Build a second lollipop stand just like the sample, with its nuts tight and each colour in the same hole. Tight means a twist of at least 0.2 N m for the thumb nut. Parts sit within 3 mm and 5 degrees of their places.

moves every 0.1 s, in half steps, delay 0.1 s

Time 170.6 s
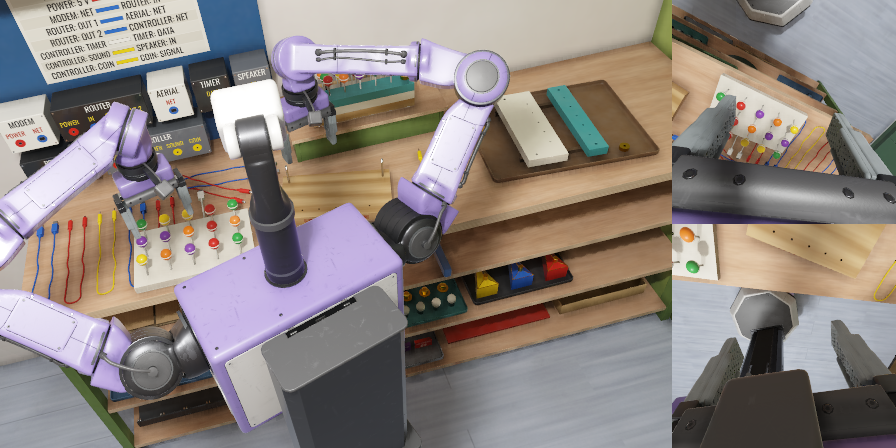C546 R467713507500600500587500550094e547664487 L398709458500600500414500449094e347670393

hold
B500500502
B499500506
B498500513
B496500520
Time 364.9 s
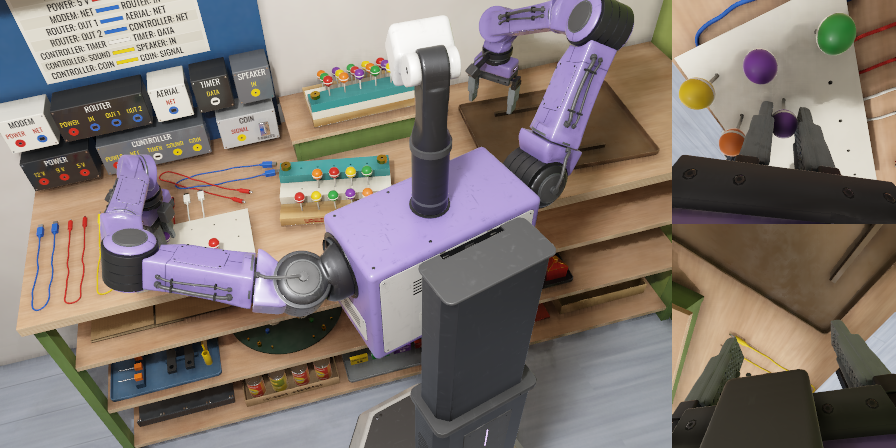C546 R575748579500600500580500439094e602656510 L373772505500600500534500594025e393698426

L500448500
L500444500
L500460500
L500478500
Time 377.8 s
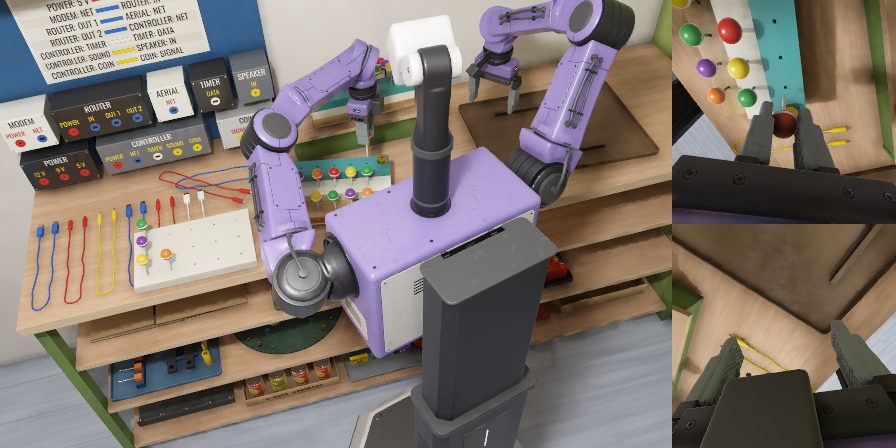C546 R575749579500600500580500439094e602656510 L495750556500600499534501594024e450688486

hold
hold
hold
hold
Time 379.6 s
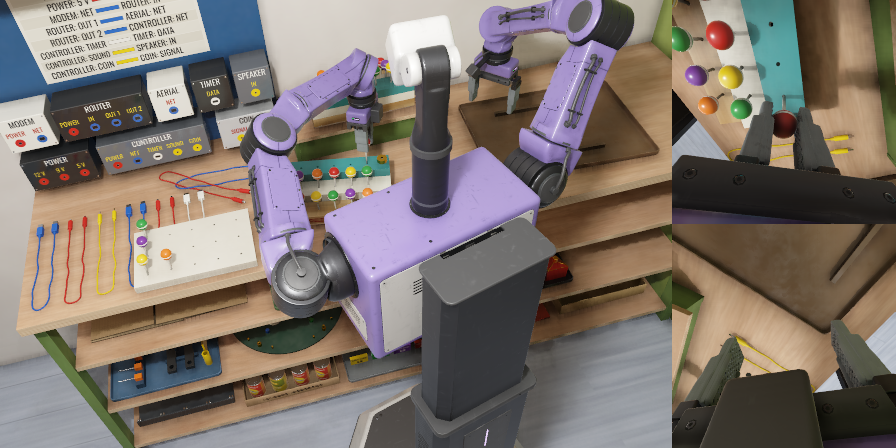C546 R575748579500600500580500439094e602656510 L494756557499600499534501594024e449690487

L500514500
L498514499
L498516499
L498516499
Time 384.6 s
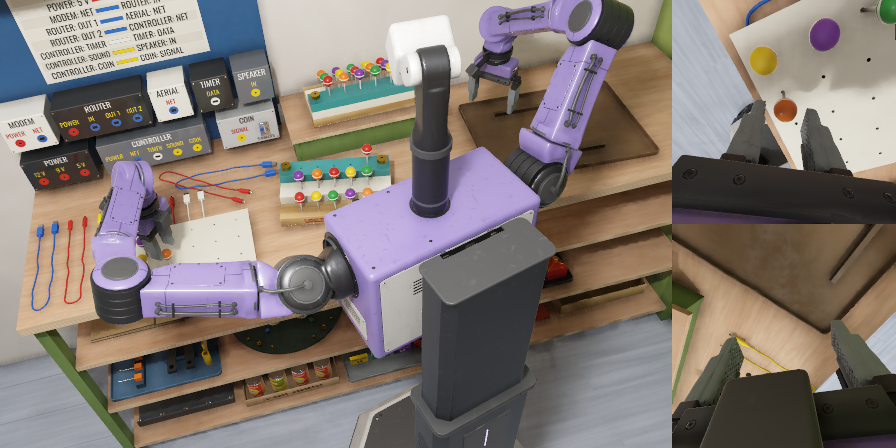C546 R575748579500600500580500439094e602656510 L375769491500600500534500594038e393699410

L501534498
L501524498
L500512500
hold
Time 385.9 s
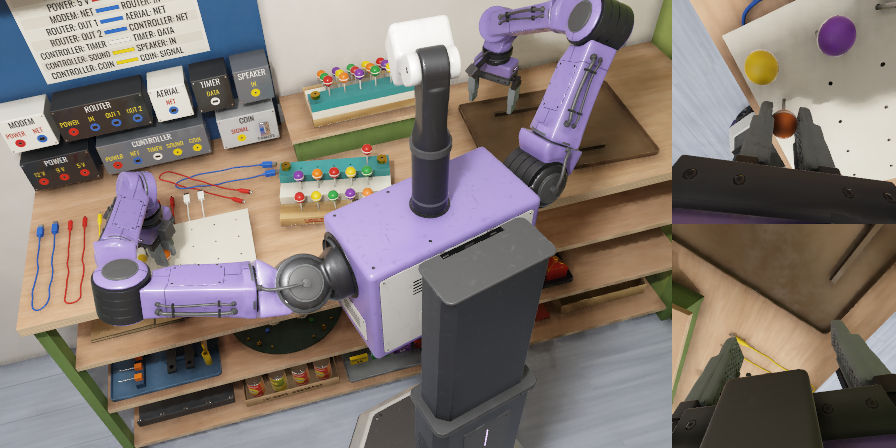C546 R575748579500600500580500439094e602656510 L375772491500600500534500594025e393700410

L500442500
L501450498
hold
hold
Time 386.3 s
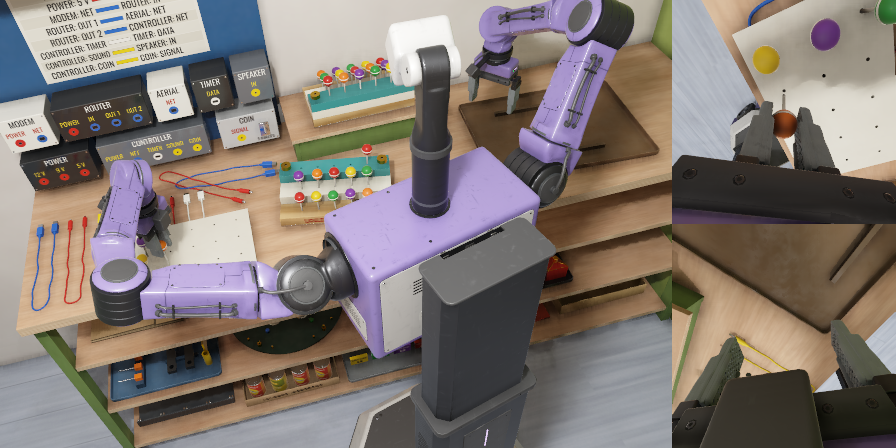C546 R575748579500600500580500439094e602656510 L375763491500600500534500594025e393698409

hold
hold
hold
L503468502
L509436505
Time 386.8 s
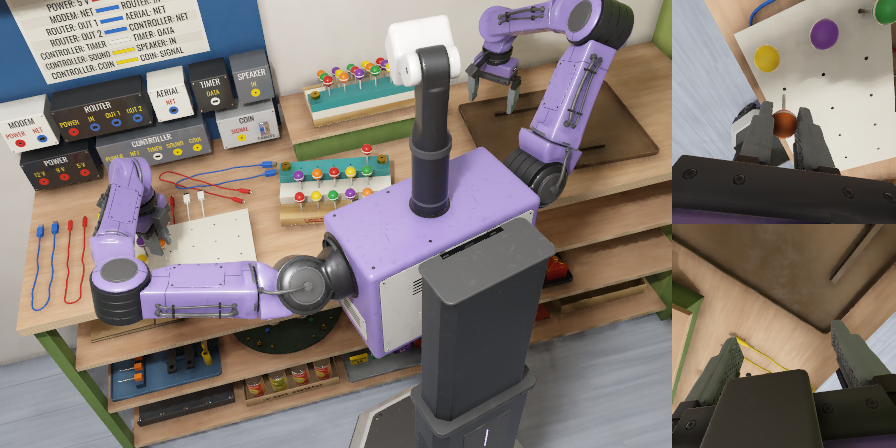C546 R575748579500600500580500439094e602656510 L375763491500600500534500594025e394697409

L532404520
L562396536
L596414557
L619442573
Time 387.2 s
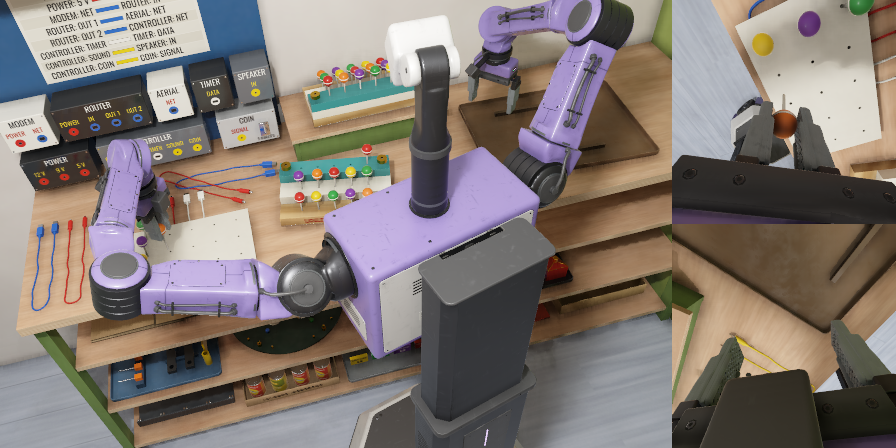C546 R575748579500600500580500439094e602656510 L382749495500600500534500594025e395691412

L636470581
L643482584
L647486586
L647486586
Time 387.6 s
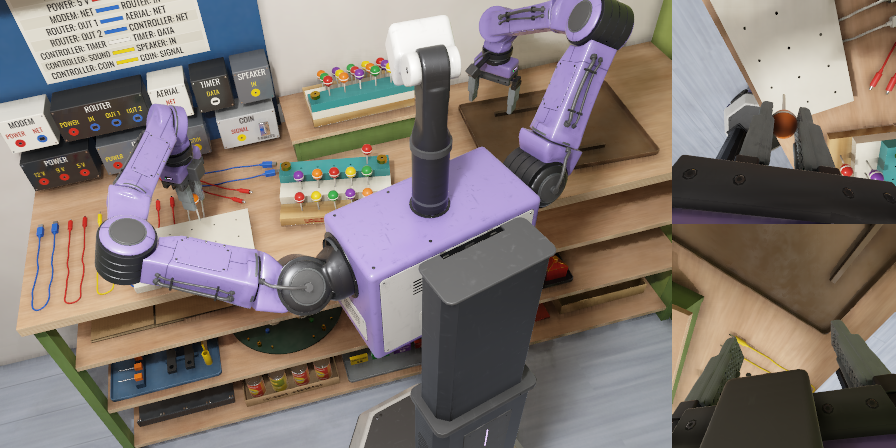C546 R575748579500600500580500439094e602656510 L403743508499600499534501594025e398683426

L646488587
L646490587
L645490589
L645490589
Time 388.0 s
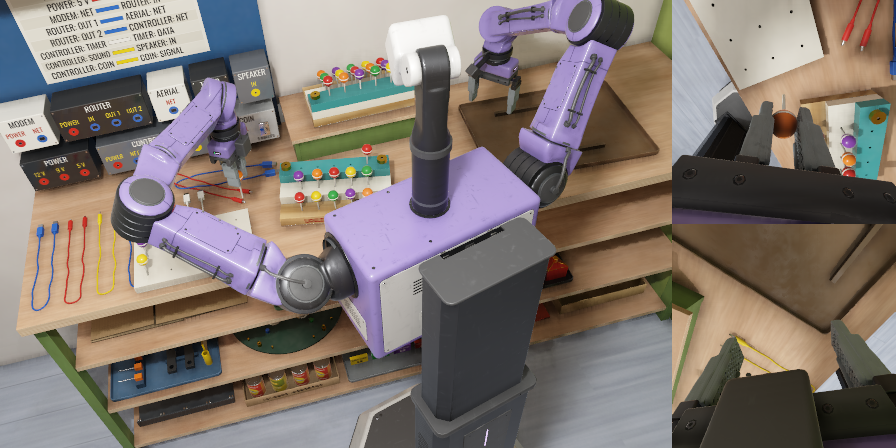C546 R575748579500600500580500439094e602656510 L427740522499600499534501594025e405678444

L647490590
L648490591
L648488591
L647490590502500497500
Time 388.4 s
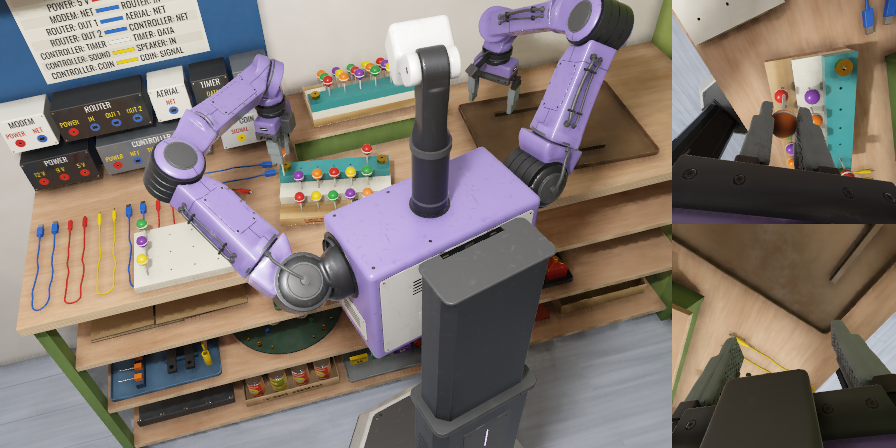C546 R575748579500600500580500439094e602656510 L452739537499600499534501594025e419676463

L645492589
L641500584
L619528571
L590556553
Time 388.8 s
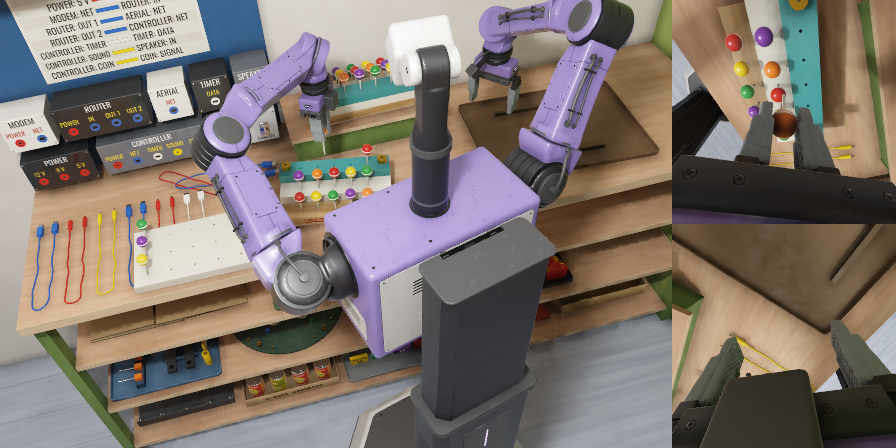C546 R575748579500600500580500439094e602656510 L475738551500600499534501594025e438680478

L554574531
L524572515
L507552504
hold
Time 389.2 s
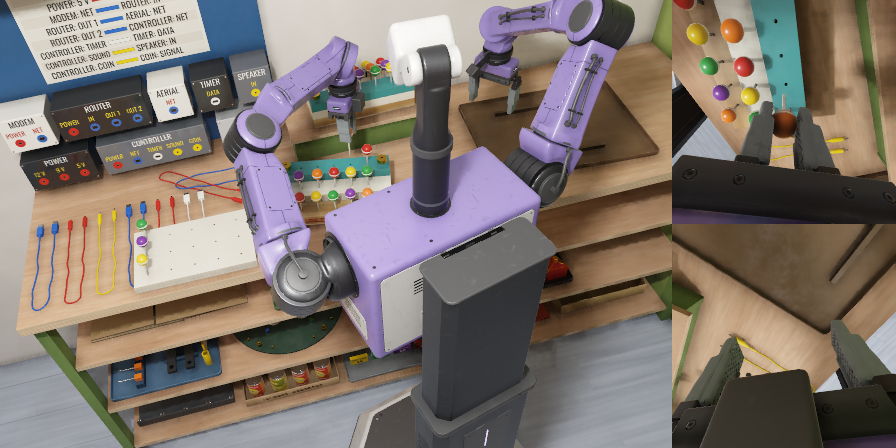C546 R575749579500600500580500439094e602656510 L485749556501600499534501594025e443686483

L499508502500500500500
hold
hold
hold
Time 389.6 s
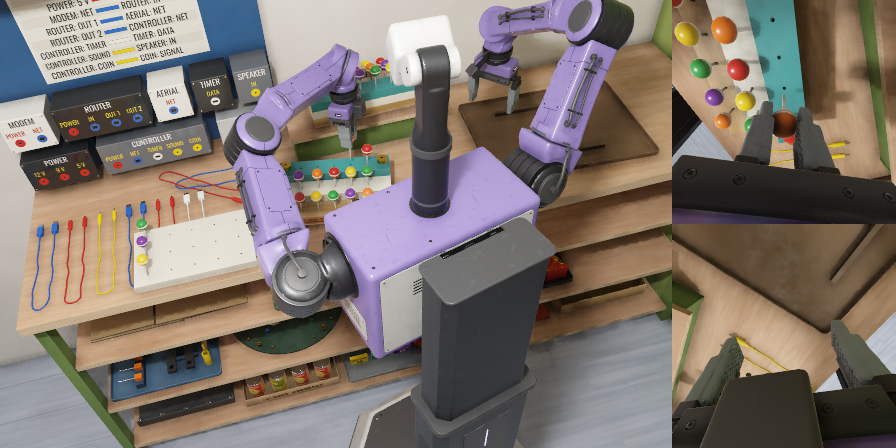C546 R575748579500600500580500439094e602656510 L485751556501600499534500594025e443687484

L498500499
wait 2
L500502500
L497506501
L497512501
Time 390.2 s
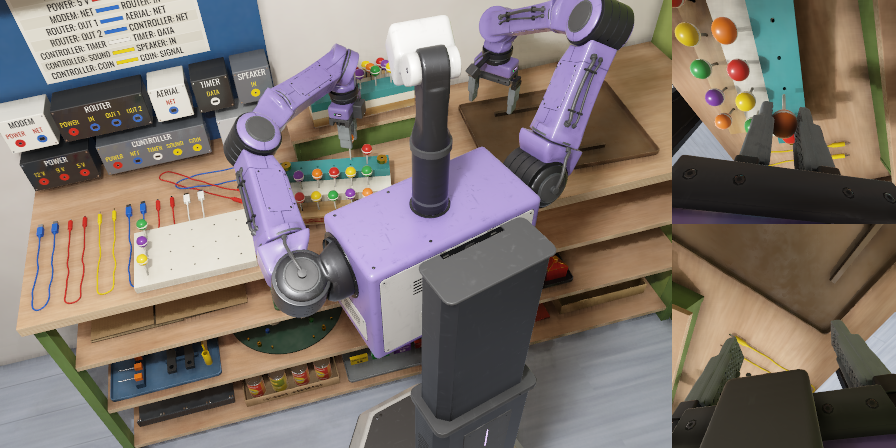C546 R575748579500600500580500439094e602656510 L485751556501600499534500594025e443687484

L494514501
L497514501
L497514501
L500514500
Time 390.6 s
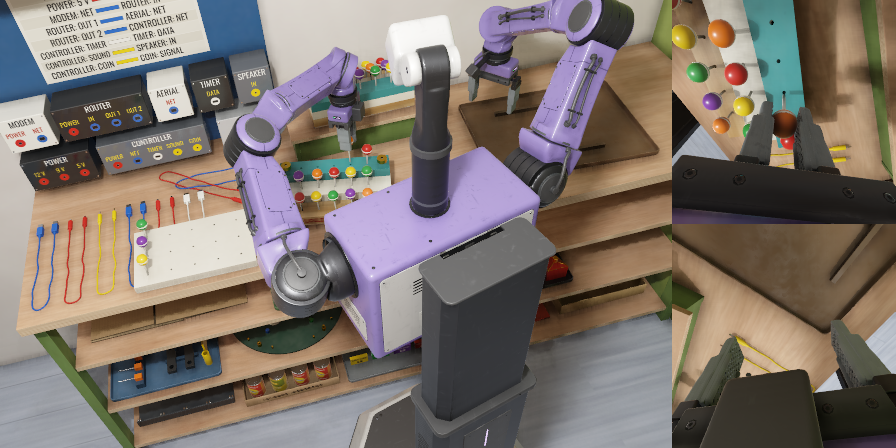C546 R575748579500600500580500439094e602656510 L484753557501600499534501594025e442688484

L500514500
L500516500
L500516500
L500516500
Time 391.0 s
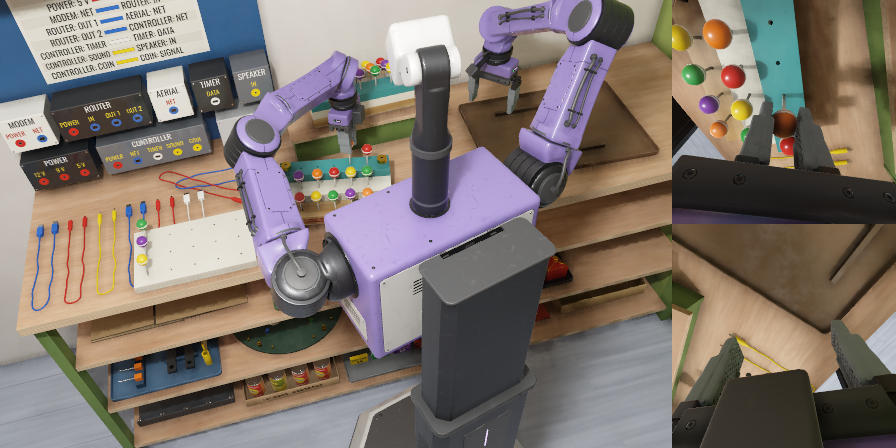C546 R575748579500600500580500439094e602656510 L484756557501600499534500594025e442689484

L500514500
L500514500502500501500
L500514500
L500514500
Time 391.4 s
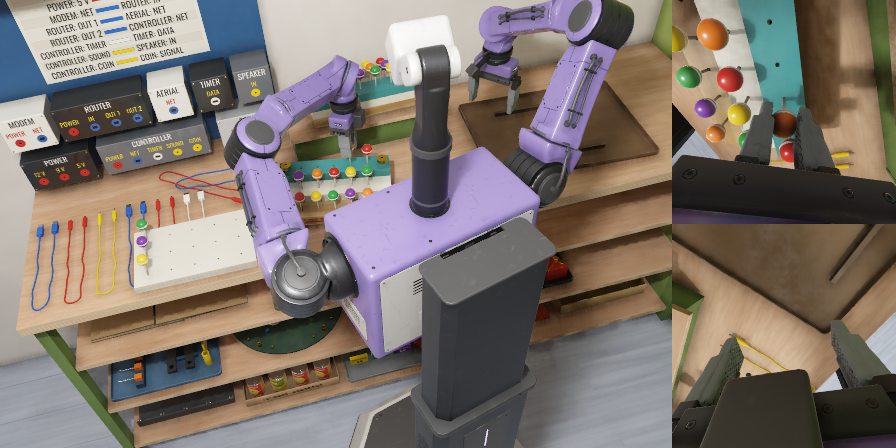C546 R575748579500600500580500439094e602656510 L484759557500600500534500594025e442690485

L500514500
L498514499
L500512500
L500508500
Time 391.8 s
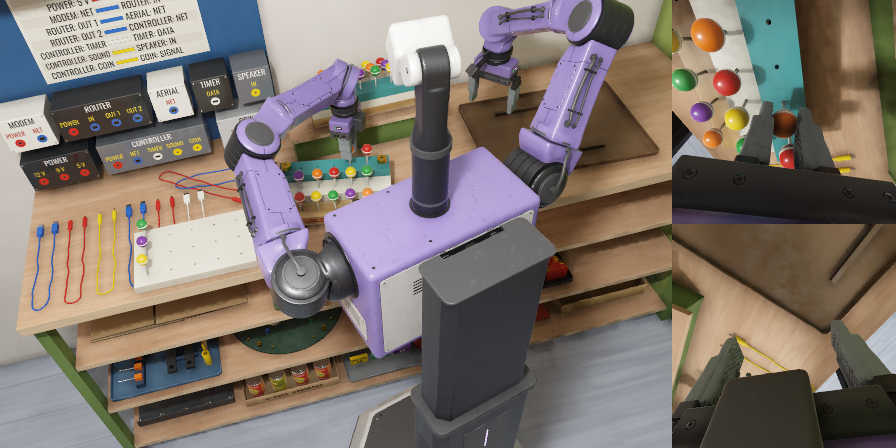C546 R575749579500600500580500439094e602656510 L484761557500600500534500594025e441691485

hold
hold
hold
L500500500
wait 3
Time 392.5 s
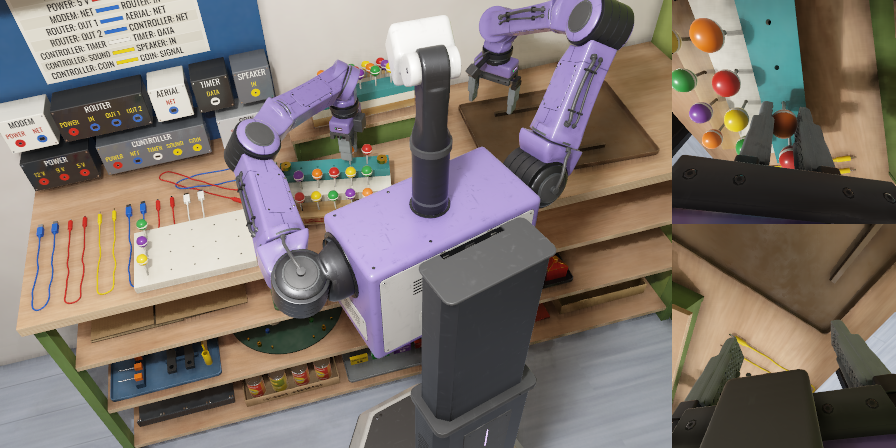C546 R575749579500600500580500439094e602656510 L484761557500600500534500594025e441691485

L500500500500500500515
L500500500500500500514
hold
hold
L500498500
